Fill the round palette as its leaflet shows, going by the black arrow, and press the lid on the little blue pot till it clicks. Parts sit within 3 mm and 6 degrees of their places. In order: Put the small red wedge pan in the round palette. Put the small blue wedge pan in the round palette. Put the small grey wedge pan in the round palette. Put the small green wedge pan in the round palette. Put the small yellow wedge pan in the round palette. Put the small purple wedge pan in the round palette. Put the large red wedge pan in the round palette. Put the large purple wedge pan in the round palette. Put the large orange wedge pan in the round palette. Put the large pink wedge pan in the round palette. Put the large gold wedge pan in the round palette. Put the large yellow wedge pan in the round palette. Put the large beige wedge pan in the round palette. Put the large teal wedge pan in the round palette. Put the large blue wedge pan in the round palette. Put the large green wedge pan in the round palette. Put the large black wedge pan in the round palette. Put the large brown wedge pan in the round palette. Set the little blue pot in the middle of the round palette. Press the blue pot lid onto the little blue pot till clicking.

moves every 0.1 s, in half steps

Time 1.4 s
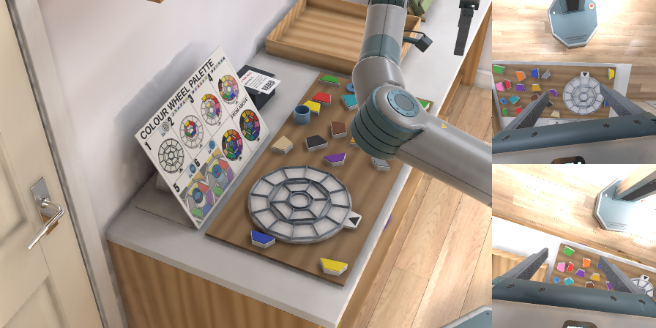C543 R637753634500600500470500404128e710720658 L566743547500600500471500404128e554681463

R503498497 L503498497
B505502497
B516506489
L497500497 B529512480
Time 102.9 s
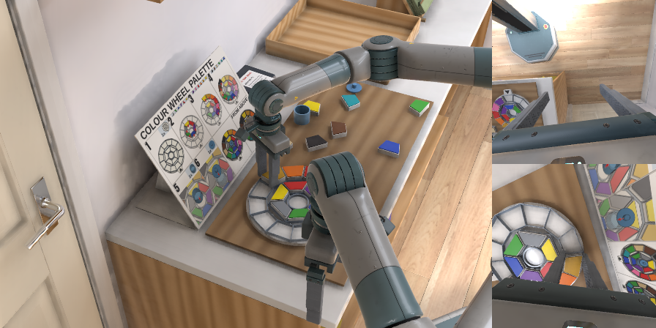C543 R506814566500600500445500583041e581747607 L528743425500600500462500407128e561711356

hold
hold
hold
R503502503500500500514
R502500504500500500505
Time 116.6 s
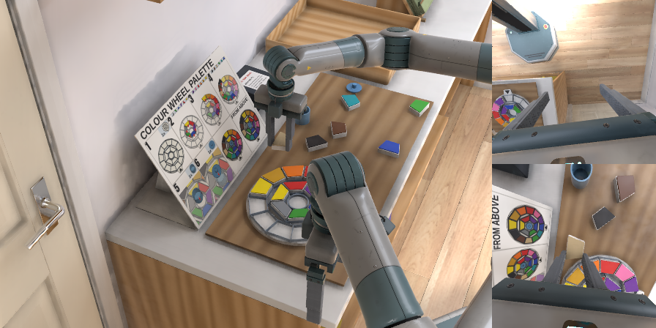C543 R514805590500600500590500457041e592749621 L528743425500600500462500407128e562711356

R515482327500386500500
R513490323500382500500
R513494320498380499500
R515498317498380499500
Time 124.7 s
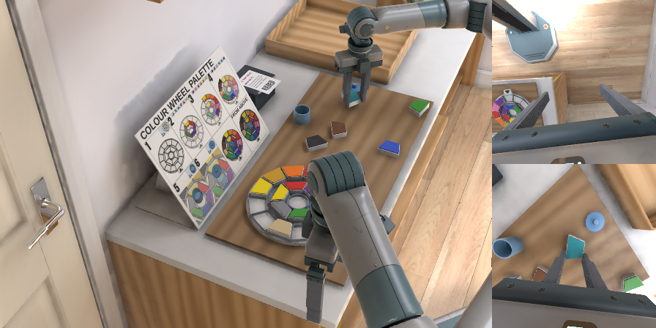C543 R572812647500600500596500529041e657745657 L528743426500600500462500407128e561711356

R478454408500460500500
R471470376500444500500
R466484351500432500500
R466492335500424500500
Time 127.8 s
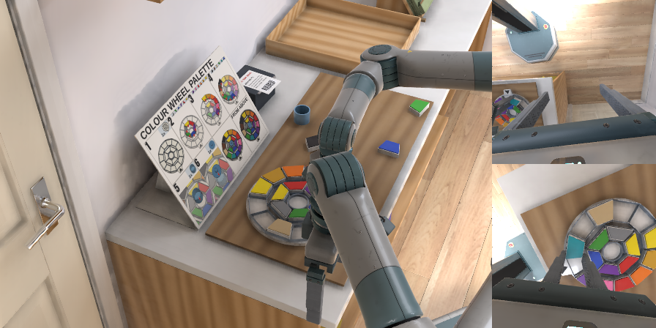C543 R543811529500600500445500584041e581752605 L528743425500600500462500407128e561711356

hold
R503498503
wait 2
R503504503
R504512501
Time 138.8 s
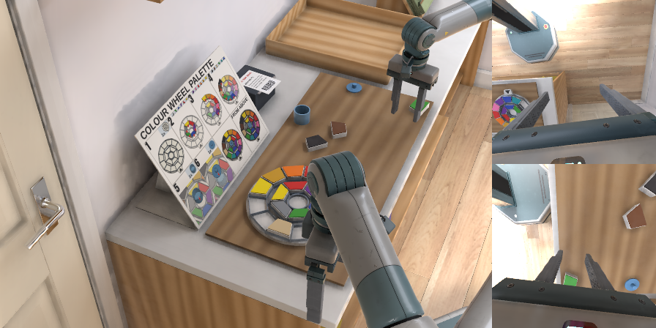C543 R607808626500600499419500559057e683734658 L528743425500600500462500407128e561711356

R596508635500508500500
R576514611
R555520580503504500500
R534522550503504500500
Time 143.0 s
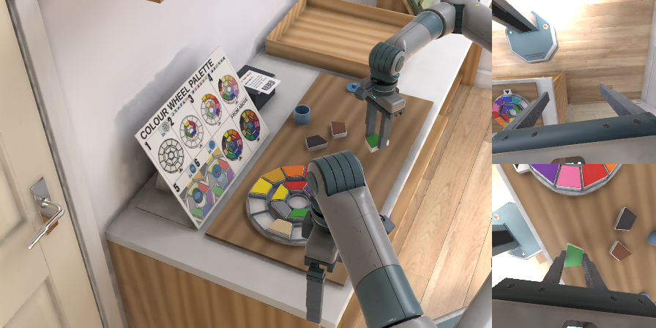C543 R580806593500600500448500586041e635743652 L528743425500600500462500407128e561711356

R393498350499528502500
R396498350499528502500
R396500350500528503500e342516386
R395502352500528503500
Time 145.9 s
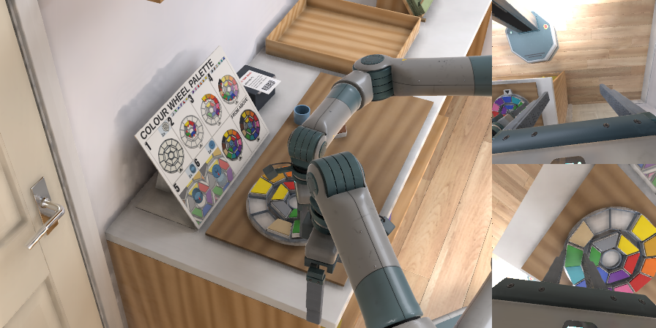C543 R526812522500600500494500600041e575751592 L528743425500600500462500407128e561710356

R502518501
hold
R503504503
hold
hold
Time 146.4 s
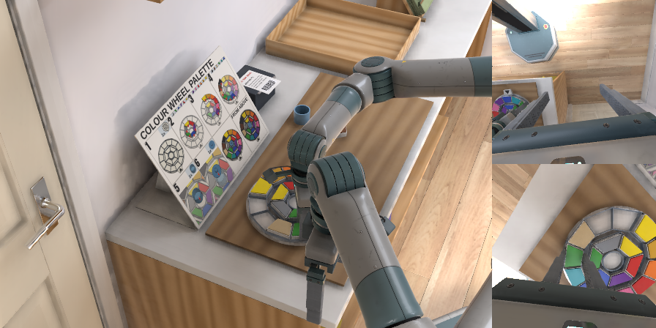C543 R526815522500600500494500600041e575753592 L528743425500600500462500407128e561710356

R503502503500500500514
R503502503500500500507
hold
hold
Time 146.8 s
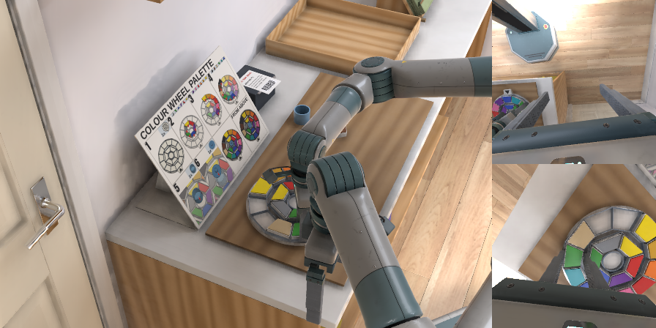C543 R526815523500600500494500600048e575753592 L528743425500600500462500407128e561710356

R503490500
R501474498
R503462505
R506456515500498500500
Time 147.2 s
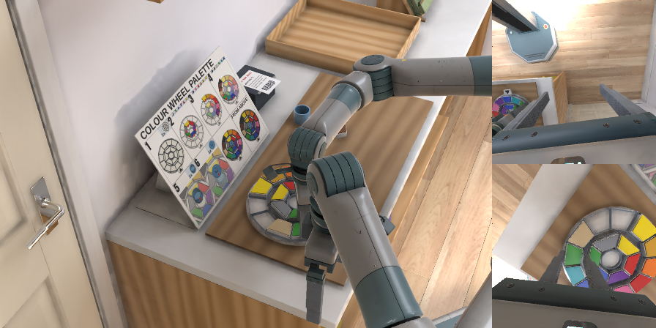C543 R526812523500600500494500600048e575751592 L528743425500600500462500407128e561710356

R512462542500496500500
R519472576500492500500
R529484615500488500509
R533488650500486500500
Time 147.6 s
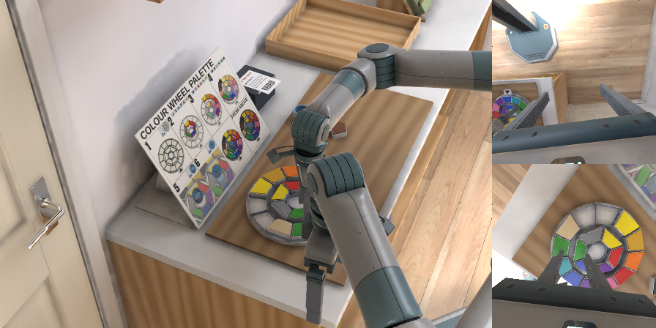C543 R529808535499600500489500599057e578749601 L528743425500600500462500407128e561710356

R538494673500484500500
R542498684500482500500
R543502685501482498500
R546504682501482498500
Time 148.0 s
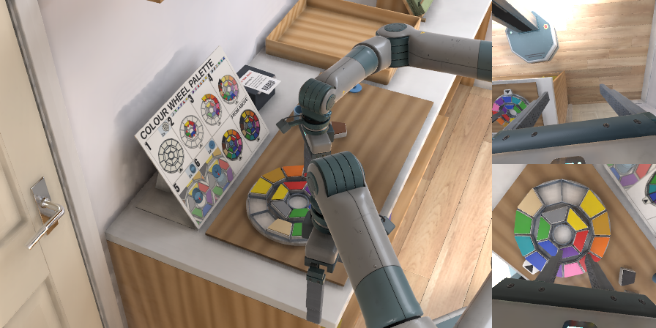C543 R535808563499600500480500598057e592747622 L528743425500600500462500407128e561711356

R544504681501482498500
R544502684500482500500
R541504681500482500500
R539510671500484500500
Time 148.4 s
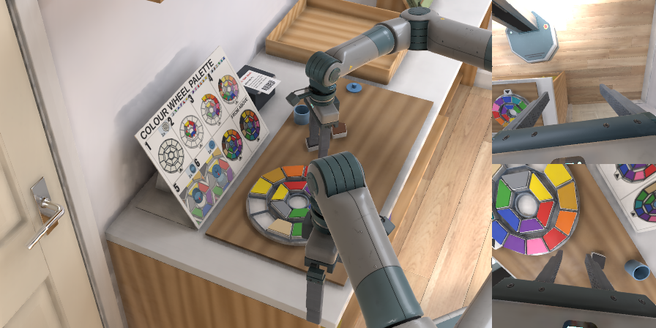C543 R541809591499600500471500596057e609745638 L528743425500600500462500407128e562711356

R532516642501486498500
R523522606501490498500
R516522568
R509520539
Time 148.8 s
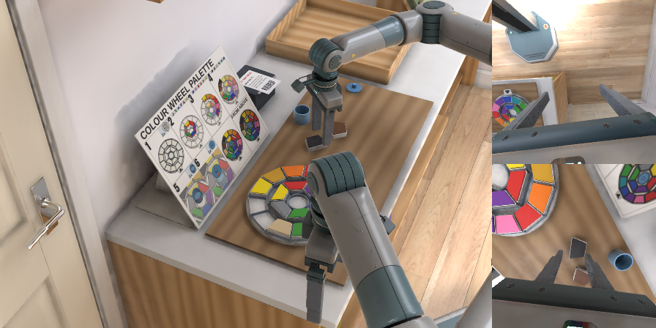C543 R544812607500600500465500594057e620745645 L528743425500600500462500407128e562711356

R506512518502498501500
R504506508
hold
R502500501500500500500
hold
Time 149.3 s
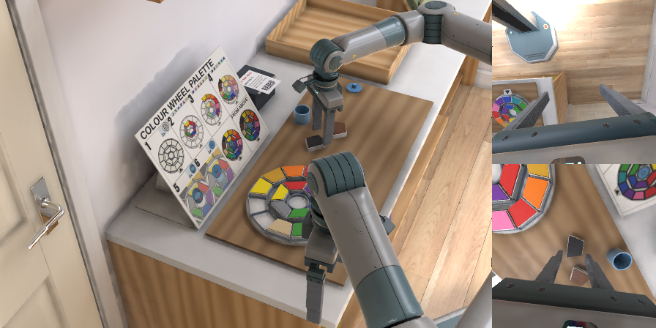C543 R545813609500600500465500594057e622746646 L528743425500600500462500407128e562711356

hold
hold
R504510501
R505520504
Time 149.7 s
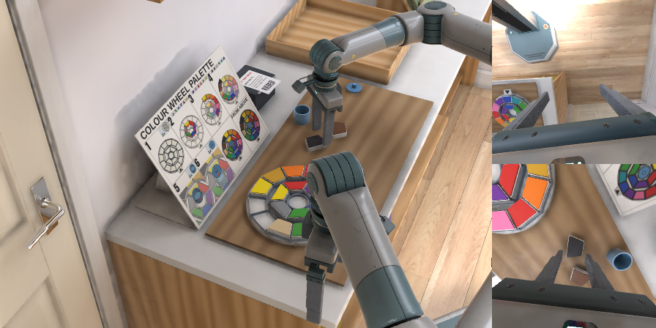C543 R545814609500600500465500594057e622746645 L528743425500600500462500407128e562711356

R505526504
R505522504
R503514503
R502508501500500500475
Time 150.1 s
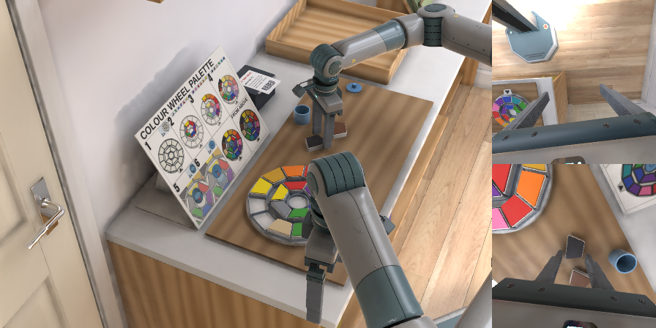C543 R545817609500600500465500594057e622748645 L528743425500600500462500407128e562711356

hold
R503500500
R503500500
R503498500
R503486500
R501470498500502500500
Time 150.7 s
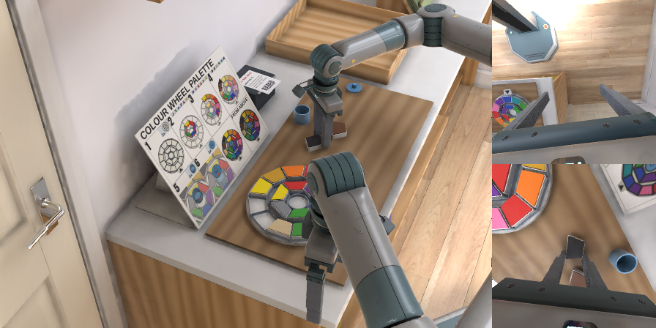C543 R545817609500600500465500594041e622748645 L528743425500600500462500407128e562711356

R495450491500508500500
R487440476500518500500
R468438447500540500500
R450444419500562500500
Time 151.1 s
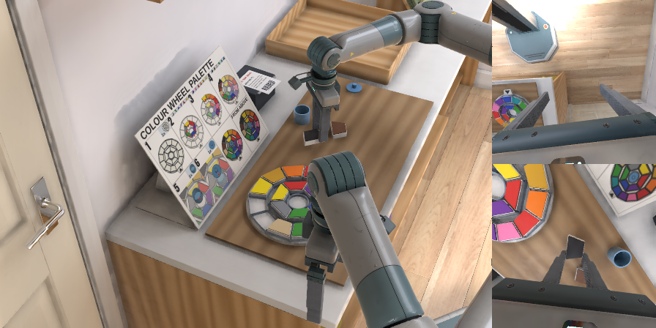C543 R542809605500600500477500597041e619745644 L528743425500600500462500407128e562711356

R428458390500586500500
R413472370500600500500
R405484358502610501500
R405490352502616501500
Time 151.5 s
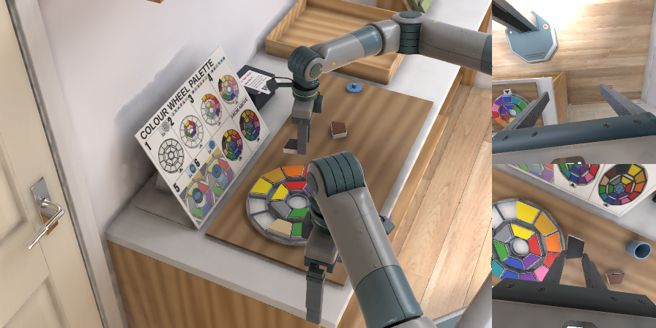C543 R530805588501600500522500597041e602745633 L528743425500600500462500407128e561711356

R405494349502618501500
R405496349500620503500
R402498350500618503500
R402500352500616503500
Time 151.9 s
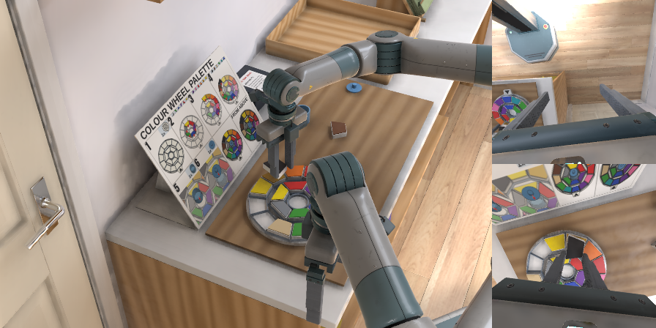C543 R513804562501600500581499559041e584746612 L528743425500600500462500407128e561711356

R410502364500608503500
R423504380500594503500
R444510414500570503500
R464518444500548503500
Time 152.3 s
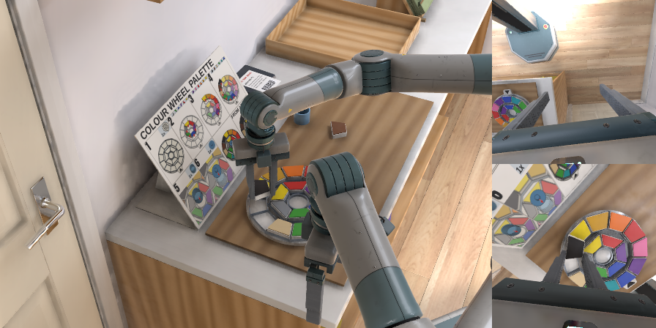C543 R501805544501600500599499514041e573746591 L528743425500600500462500407128e561710356

R481526473
R492528488
R497524495
R500516500
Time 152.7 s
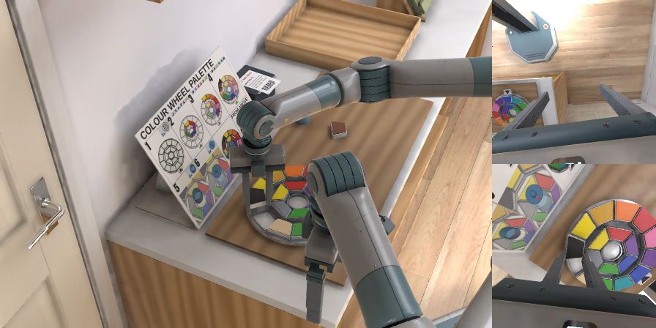C543 R499809541500600500600500506041e571748586 L528743425500600500462500407128e561710356

hold
R503504500
hold
hold
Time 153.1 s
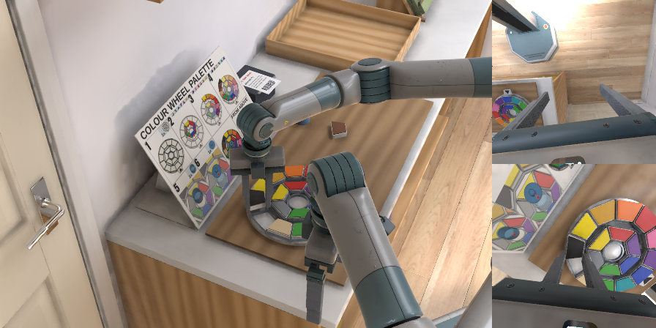C543 R499811541500600500600500506041e571749586 L528743425500600500462500407128e561710356

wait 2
R504504501500502500500
R507510501
R507520501
R507522501
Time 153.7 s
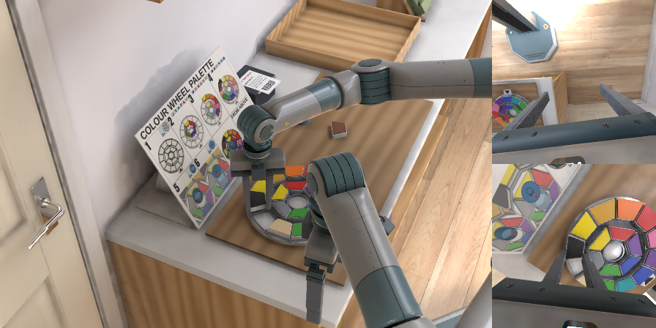C543 R499813541500600500600500505041e572750586 L528743425500600500462500407128e561710356

R504518501
hold
hold
hold
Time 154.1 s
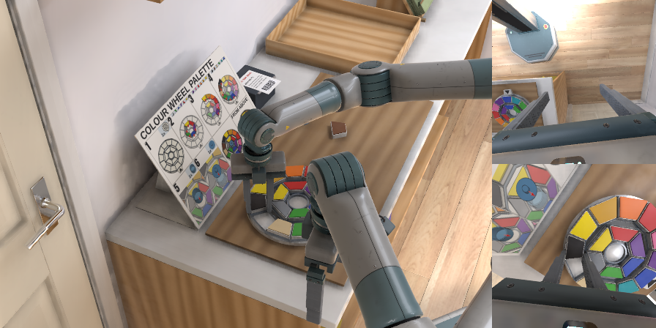C543 R499815541500600500600500505041e572751586 L528743425500600500462500407128e561710356

hold
R502500501500500500514
R500498500500500500505
R500486500
R503470503
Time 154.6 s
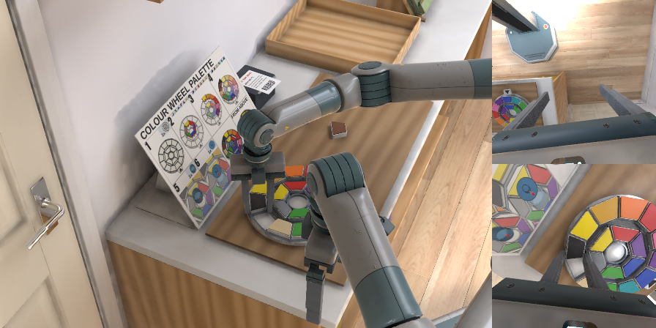C543 R499815541500600500600500505046e572751586 L528743425500600500462500407128e561711356

R504458501
R507456504
R514466514
R525476532500500500511
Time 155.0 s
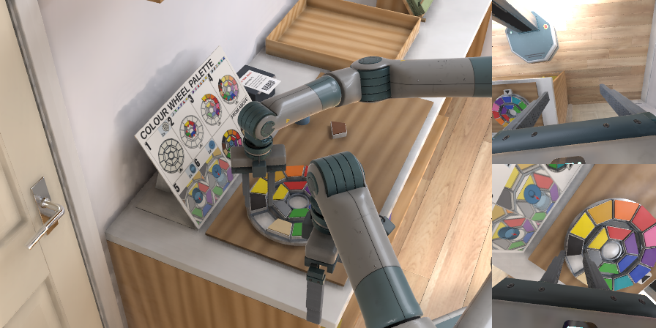C543 R500809541500600500600500505046e572748587 L528743425500600500462500407128e561710356

R544486563
R565490591500502500500
R585494616
R599496630
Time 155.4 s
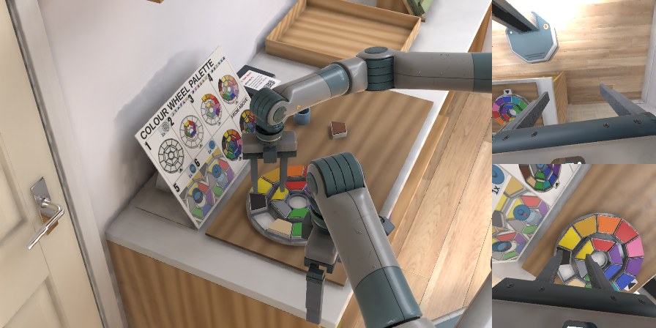C543 R507807553499600500600501505057e578749601 L528743425500600500462500407128e561710356

R604498640498502499500
R606500644
R608500645500502497500
R612500646500502497500
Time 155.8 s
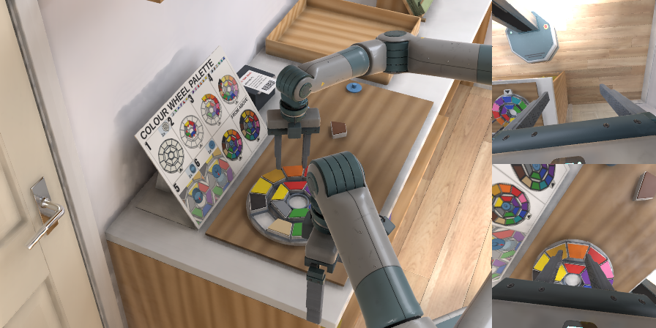C543 R523807575499600500600501504057e594751622 L528743425500600500462500407128e562711356

R612498649
R614498653
R613500652498502499500
R609502647500504500500
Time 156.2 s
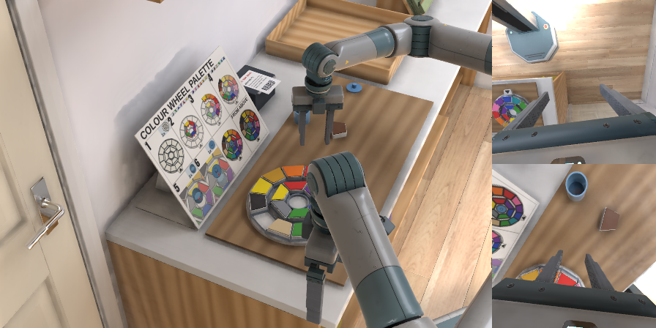C543 R540807598499600500600501503057e615751640 L528743425500600500462500407128e562711356

R602506633
R592512614501502498500
R570518585
R548524558
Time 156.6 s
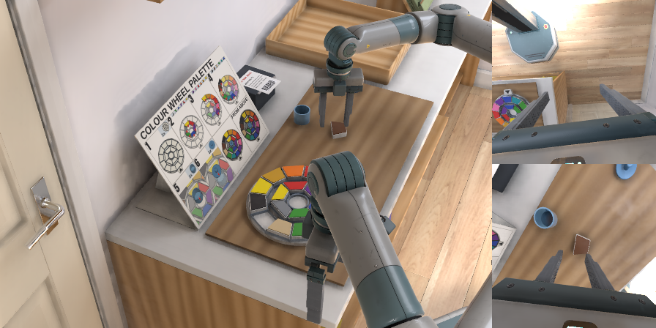C543 R555809617499600500600501502057e634750650 L528743425500600500462500407128e562711356

R527524533e528500510
R513520516e512500505
hold
hold
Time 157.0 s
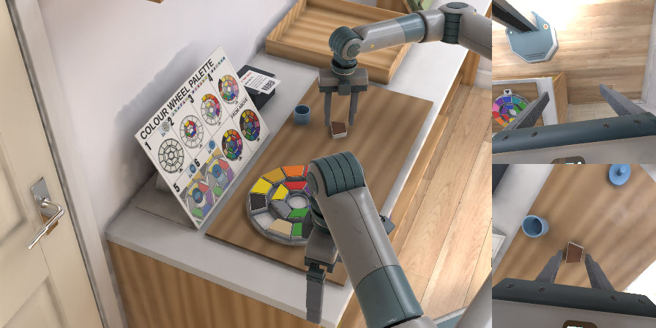C543 R558813621500600500600500502057e638750651 L528743425500600500462500407128e561711356

R503500500
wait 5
R501500498
hold
hold
hold
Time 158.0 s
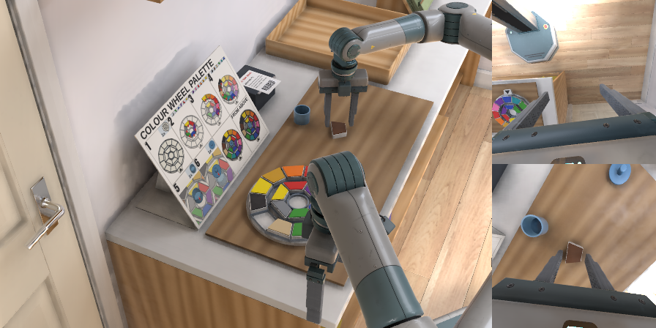C543 R558813621500600500600500502057e638750651 L528743425500600500462500407128e561711356

R503510500500502500500
R503520500
R503526500
R502524501
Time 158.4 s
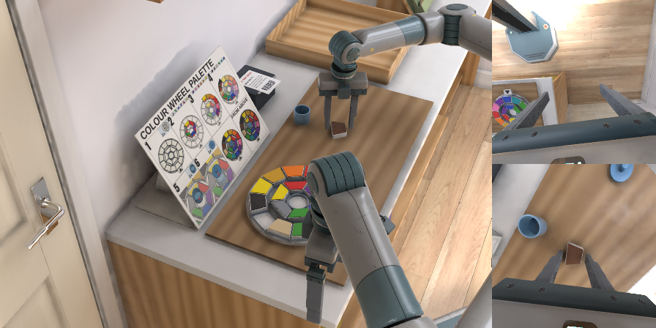C543 R558815621500600500600500501057e638751651 L528743425500600500462500407128e561711356

R502518501
R503510500500500500475
R501504498
hold
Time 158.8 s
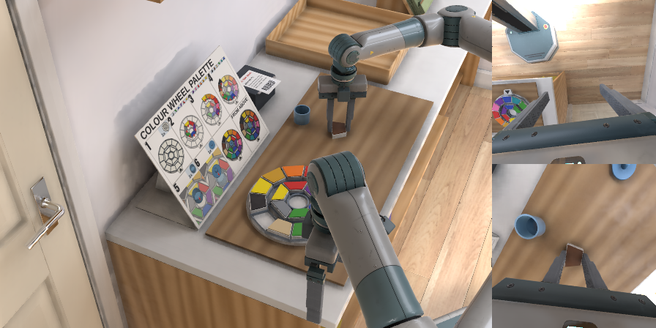C543 R558818621500600500600500501041e638752651 L528743425500600500462500407128e561711356

hold
R502498501
R503486500
R503470500
R499450492500498500500
R491438479500496500500
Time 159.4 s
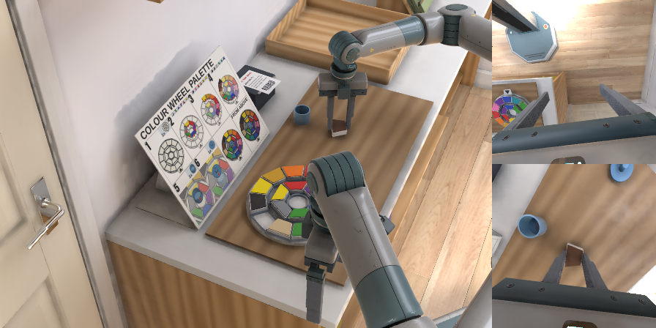C543 R558815621500600500600500501041e638751651 L528743425500600500462500407128e561711356

R472438450500490500500
R451446422500484500500
R431458390500480500500
R416470370500476500500
